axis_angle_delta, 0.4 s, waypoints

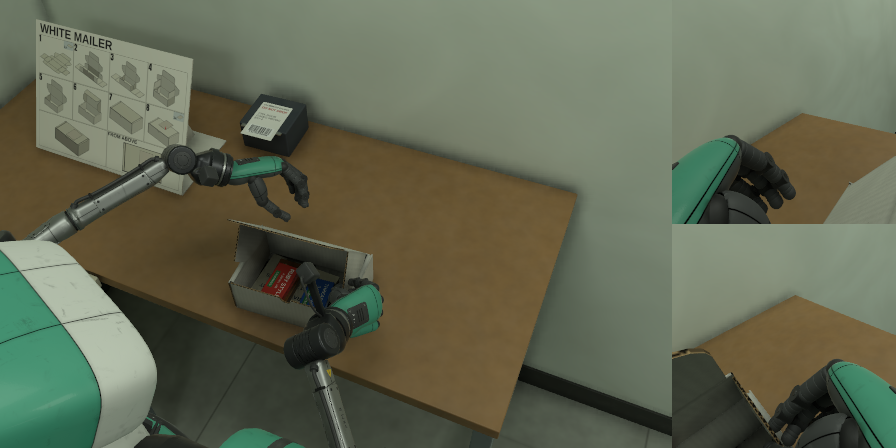R 504 -89 123, 57 53 -63, 64 -76 -6, 6, tips 17 34 124, 21 58 127, 4 53 124, -12 56 121, -28 51 109. L 600 55 175, -6 -55 -83, -82 50 -27, 25, tips 16 -27 124, 21 -67 125, 4 -66 125, -12 -67 121, -27 -69 109. Base. Camera -105 -395 1094, 58 30 -76, 40 -92 -6

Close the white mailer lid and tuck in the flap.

right position: -0.9 -0.9 0.0; rotation: 0.25 0.11 0.96 0.2; gripper: 1.2; thumb: 0.0 -0.3 0.0; index: 0.0 0.4 0.0; middle: 0.0 0.3 0.0; ring: 0.0 0.3 0.0; little: 0.0 0.3 0.0
left position: -1.8 -3.8 -1.4; rotation: 0.63 -0.77 0.00 0.5; thumb: 0.0 0.0 0.0; index: 0.0 -0.1 0.0; middle: 0.0 0.1 0.0; ring: 0.0 0.0 0.1; little: 0.0 0.0 0.0
base: 0.0 0.0 0.0
